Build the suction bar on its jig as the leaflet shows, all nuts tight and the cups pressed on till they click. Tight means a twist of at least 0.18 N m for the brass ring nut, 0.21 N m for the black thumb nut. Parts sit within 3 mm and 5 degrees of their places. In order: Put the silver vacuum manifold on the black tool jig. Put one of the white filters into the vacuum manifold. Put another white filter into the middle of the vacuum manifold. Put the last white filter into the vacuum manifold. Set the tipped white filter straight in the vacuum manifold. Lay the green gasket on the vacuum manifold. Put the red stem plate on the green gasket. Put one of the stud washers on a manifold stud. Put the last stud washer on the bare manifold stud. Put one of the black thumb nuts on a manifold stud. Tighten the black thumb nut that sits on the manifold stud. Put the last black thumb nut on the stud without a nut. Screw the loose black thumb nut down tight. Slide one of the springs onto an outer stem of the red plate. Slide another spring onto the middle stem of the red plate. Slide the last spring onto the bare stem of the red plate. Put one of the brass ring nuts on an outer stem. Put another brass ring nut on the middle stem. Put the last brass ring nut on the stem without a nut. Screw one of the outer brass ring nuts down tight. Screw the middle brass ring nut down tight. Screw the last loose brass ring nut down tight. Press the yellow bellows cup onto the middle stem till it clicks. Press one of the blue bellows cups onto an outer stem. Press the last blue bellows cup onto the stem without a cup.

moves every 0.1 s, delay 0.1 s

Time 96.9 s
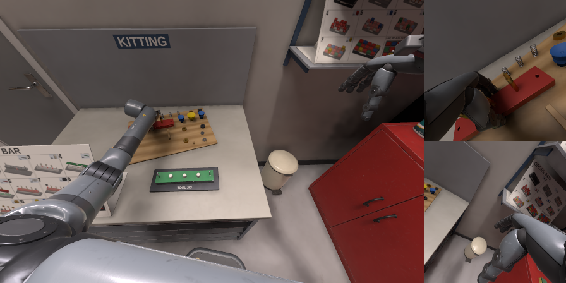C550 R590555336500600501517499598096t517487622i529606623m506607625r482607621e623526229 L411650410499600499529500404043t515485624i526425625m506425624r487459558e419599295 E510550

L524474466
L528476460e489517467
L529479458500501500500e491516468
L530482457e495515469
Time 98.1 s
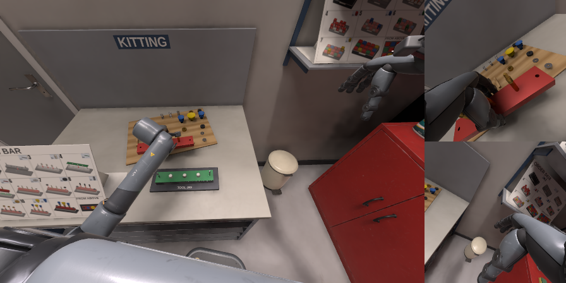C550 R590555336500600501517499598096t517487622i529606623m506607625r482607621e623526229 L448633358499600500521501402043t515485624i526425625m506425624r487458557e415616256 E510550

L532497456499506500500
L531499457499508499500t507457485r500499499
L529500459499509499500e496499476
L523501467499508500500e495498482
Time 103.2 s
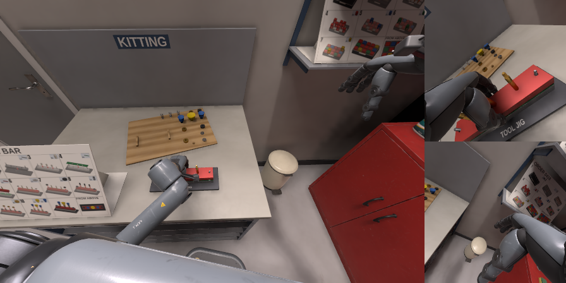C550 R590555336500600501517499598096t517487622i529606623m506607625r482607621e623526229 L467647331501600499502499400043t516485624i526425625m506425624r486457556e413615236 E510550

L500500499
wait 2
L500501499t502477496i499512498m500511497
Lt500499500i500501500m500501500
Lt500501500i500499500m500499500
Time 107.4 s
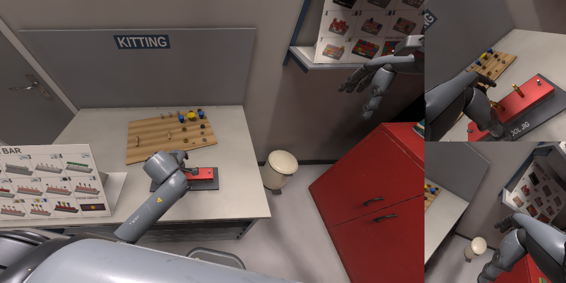C550 R590555336500600501517499598096t517487622i529606623m506607625r482607621e623526229 L467637331501600500502500400070t517513622i529395624m506457578r487460566e413616239 E510550

L500482500500500501500e499500510
L501477504500500502500t500495502i499510502
L503479510t500489502i498516500
L507484521500501500500t500489501i499515498
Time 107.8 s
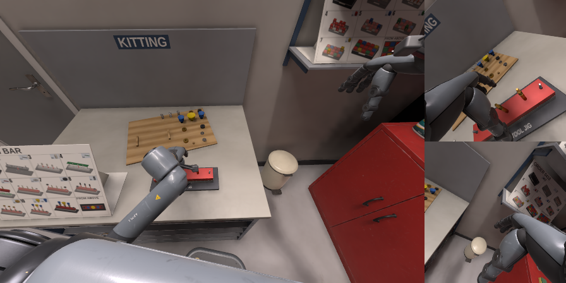C550 R590555336500600501517499598096t517487622i529606623m506607625r482607621e623526230 L467631332500600500502500400069t517512622i529397624m506456575r487460566e414616244 E510550

L511488535500503500500t500490500i499511492
L514493546500505500500t500491497i499511486
L514499551500507500500t500488490i499511487
L515505551501510500500t500487485i499510492
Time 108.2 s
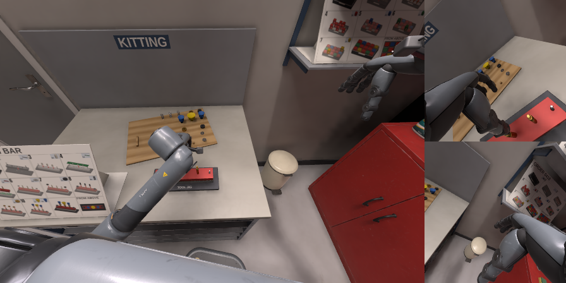C550 R590555336500600501517499598096t517487622i529606623m506607625r482607621e623526229 L471625346499600500498500400045t517498623i527418617m506456575r487460566e419617260 E510550

L515509551501512499500t500489487
L514512548501515499500t500490493i500504500
L513515545501517499500t500498500i500503499
L511517539501518500500t501491498i499512496m500500498r500500498
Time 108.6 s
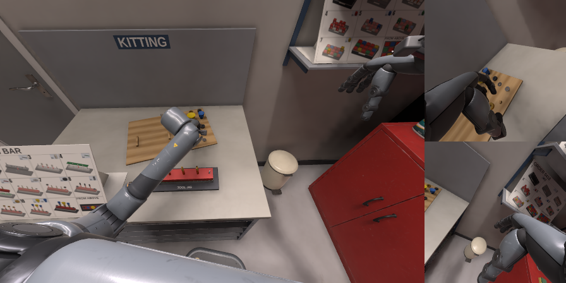C550 R590555336500600501517499598096t517487622i529606623m506607625r482607621e622526229 L478630370499600499477499403023t517482608i526428609m506456575r487460566e424612280 E510550

L509518533501518499500t500497499i500502500m500500501r500500501
L508520527501519499500t501495497i500504499m500500499r500500499
L506520522501519499500t499500500i500495502m500500501r500500501
L505521518501518499500
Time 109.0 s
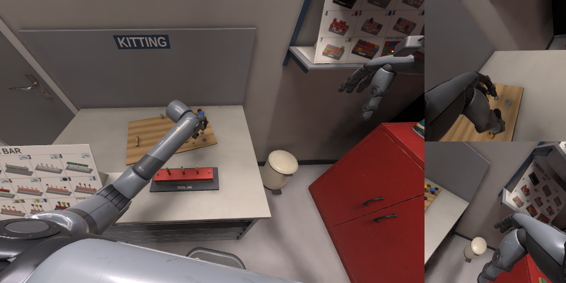C550 R590555336500600501517499598096t517487622i529606623m506607625r482607621e622526229 L482638384499600499451499413015t518477607i526433608m506456574r487460566e425607290 E510550

L504522514501518500500
L502521510501517500500
L501519506501516499500
L501514503501511499500
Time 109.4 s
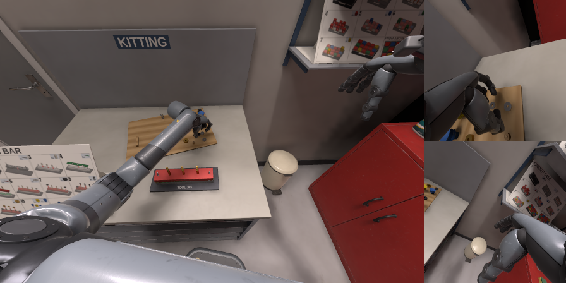C550 R590555336500600501517499598096t517487622i529606623m506607625r482607621e622526229 L484645389499600500432499426017t517477608i526430609m506456575r487460566e426603294 E510550

L500506501
L500501500500501500500
hold
hold
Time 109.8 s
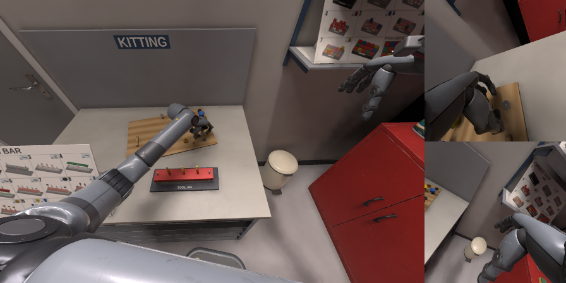C550 R590555336500600501517499598096t517487622i529606623m506607625r482607621e622526229 L484649390499600500425499434017t517477608i526430609m506456575r487460566e426602296 E510550

hold
L503508497
L506516494
L504519495
L501516499
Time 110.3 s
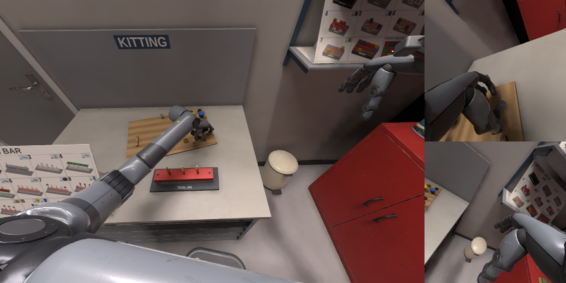C550 R590555336500600501517499598096t517487622i529606623m506607625r482607621e623526229 L485653389499600500425499434017t517477608i526430609m506456575r487460566e427603295 E510550

L500510500
hold
hold
Lt501497500i500503500
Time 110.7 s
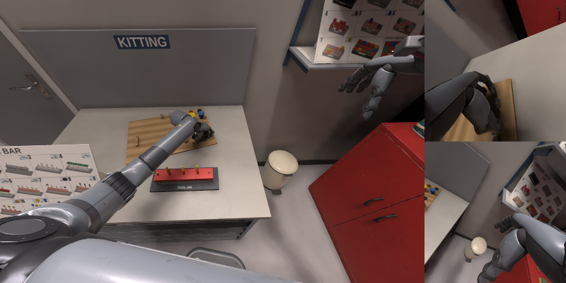C550 R590555336500600501517499598096t517487622i529606623m506607625r482607621e623526229 L486657389499600500425499434017t517477608i526430609m506456575r487460566e428604294 E510550

Lt501495500i500505500
hold
Lt500497500i500505500
Li500505500
Lt500499500i500505500
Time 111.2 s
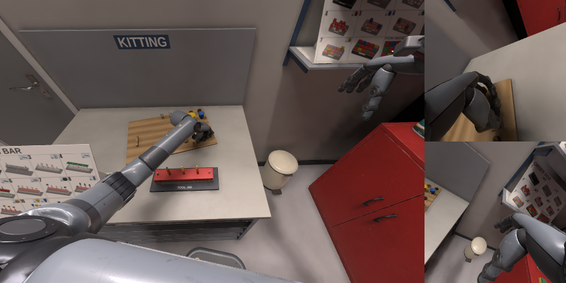C550 R590555336500600501517499598096t517487622i529606623m506607625r482607621e623526229 L486657389499600500425499434010t518473608i526435609m506456575r487460566e428604294 E510550

Lt500498500i500505500
Lt500497500i500501500
Lt500499499i500501499
Lt500498498i500503498m500500497r500500497
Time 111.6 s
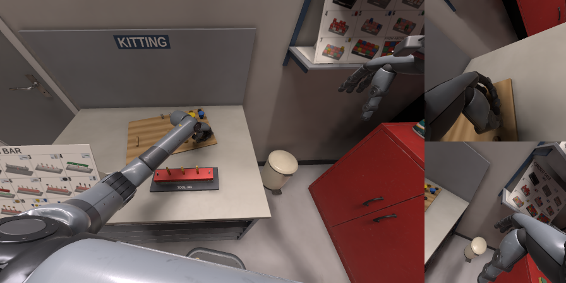C550 R590555336500600501517499598096t517487622i529606623m506607625r482607621e622526229 L486657389499600500425500434007t517472608i525440609m506456575r487460566e428604294 E510550

hold
Lt501497499i500504499m500500497r500500497
Lm500500497r500500497
Lm500500497r500500497
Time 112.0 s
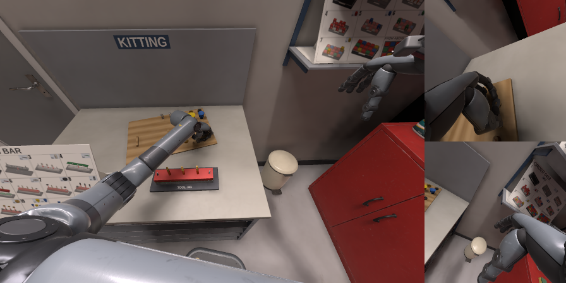C550 R590555336500600501517499598096t517487622i529606623m506607625r482607621e623526229 L486657389499600500425499434006t517471607i525440609m506456572r487460564e428604294 E510550

Lt501497499i500504498m500500497r500500497
L500500500m500500497r500500497
L500497500
L500493500m500500497r500499498
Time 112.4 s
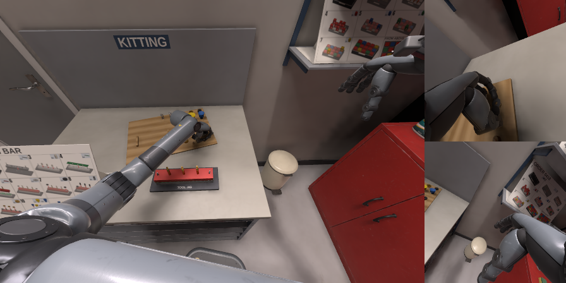C550 R590555336500600501517499598096t517487622i529606623m506607625r482607621e623526229 L486657389499600500425499434006t517471607i525440609m506456568r487460560e428604294 E510550

L500489500
L501487498
L502488490500498500500
L502489479500495500500
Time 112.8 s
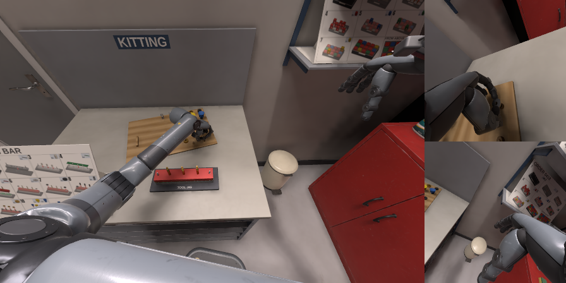C550 R590555336500600501517499598096t517487622i529606623m506607625r482607621e623526229 L486653388499600500425500434006t517471608i525441608m506456565r487459558e427604294 E510550

L504488466500492500500
L506486455500489500500
L507486449500486501500
L507487446499485501500
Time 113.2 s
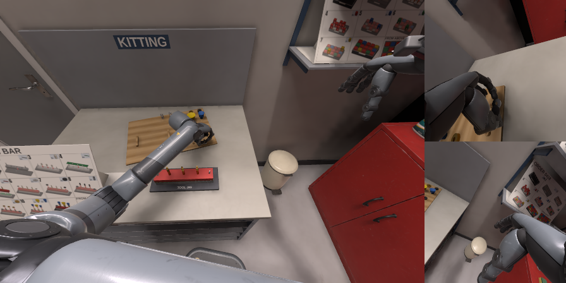C550 R590555336500600501517499598096t517487622i529606623m506607625r482607621e623526229 L488647375499600501433500425006t517471608i525441608m506456565r487459558e422610283 E510550

L508488446499484500500
L508488447500485500500
L507489447500485500500
L507491450499486500500
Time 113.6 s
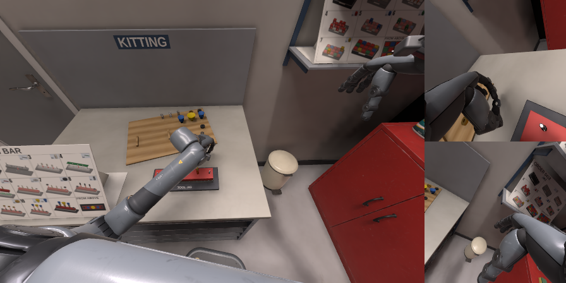C550 R590555336499600501517499598096t517487622i529606623m506607625r482607621e622526229 L491642351499600501452501412006t517471608i525441608m506456565r487459558e422617265 E510550

L506494460499490501500
L504497472499494501500
L502500485499497500500
hold
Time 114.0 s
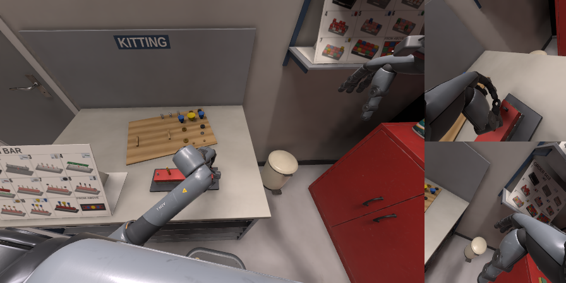C550 R590555336500600501517499598096t517487622i529606623m506607625r482607621e622526230 L493638334499600501467500406006t517471608i525441608m506456565r487459558e424620253 E510550

hold
hold
hold
hold
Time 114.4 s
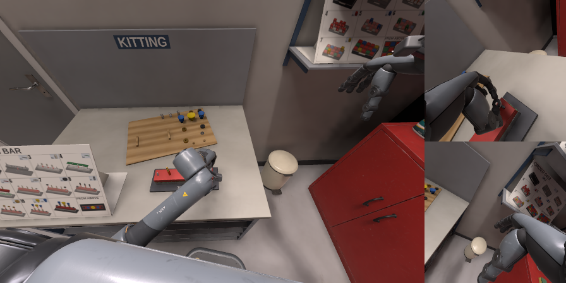C550 R590555336500600501517499598096t517487622i529606623m506607625r482607621e622526229 L494639333500600500468500405006t517471608i525441608m506456565r487459558e424620251 E510550

hold
L501505500
L501509500499500500500
L501509499
L501506499
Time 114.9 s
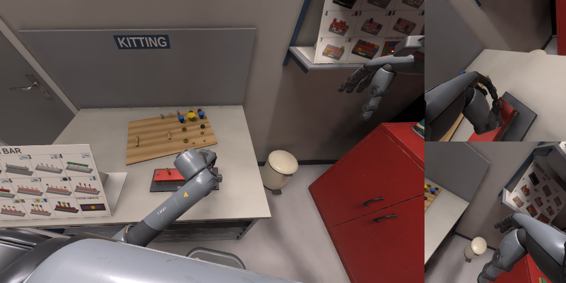C550 R590555336500600501517499598096t517487622i529606623m506607625r482607621e623526229 L494641333500600499467499405006t517471608i525441608m506456565r487459558e424620251 E510550

L501503500
L500502501
L499501502
hold
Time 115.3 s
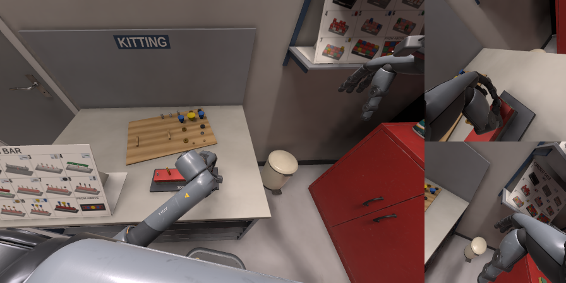C550 R590555336500600501517499598096t517487622i529606623m506607625r482607621e622526229 L494642333500600499468499405006t517471608i525441608m506456565r487459558e424620251 E510550

L499500500
L499501499
L500501499
L501501499
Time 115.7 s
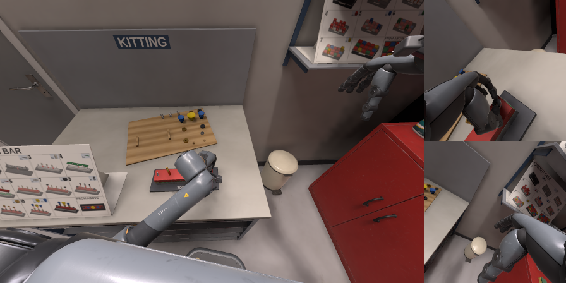C550 R590555336500600501517499598096t517487622i529606623m506607625r482607621e623526229 L494643333500600499468499405006t517471608i525441608m506456565r487459558e424620250 E510550

hold
L500501500
hold
hold
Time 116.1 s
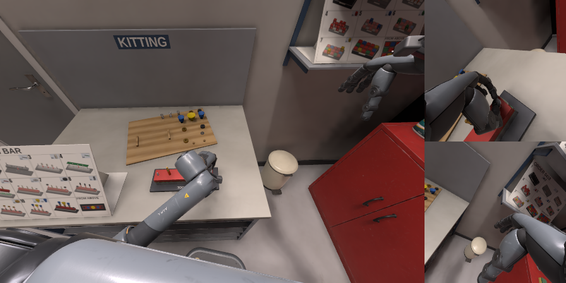C550 R590555336500600501517499598096t517487622i529606623m506607625r482607621e623526229 L494643333500600499468499405006t517471608i525441608m506456565r487459558e424620250 E510550

L500505499e496499501
L500509499
L500509500
L500506500t500497499i500502500r500499500
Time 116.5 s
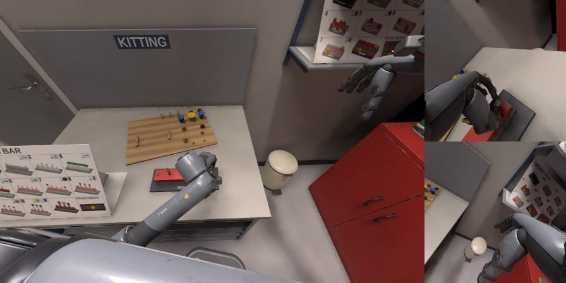C550 R590555336500600501517499598096t517487622i529606623m506607625r482607621e623526229 L494645333500600499468499405005t517471607i525441608m506456565r487459558e423619250 E510550

Lt500499500i500501500r500499500
Lt500501500i500499500r500501500
Lt500502500r500501500
Lt500503500i500498500
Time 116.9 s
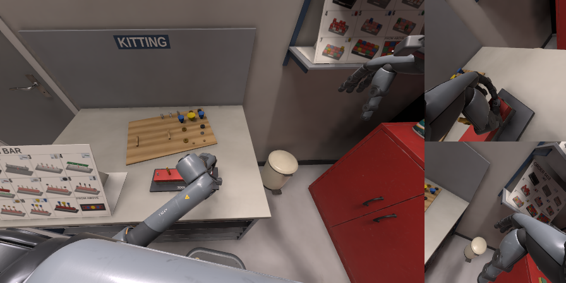C550 R590555336500600501517499598096t517487622i529606623m506607625r482607621e622526229 L494647333500600499467499405006t517471608i525440609m506456565r487459558e423619250 E510550

Lt500503500i500497500
Lt500504500i500494500m500500502r500500501
Lt500502500i500494500m500500505r500501505
Lm500500506r500501506
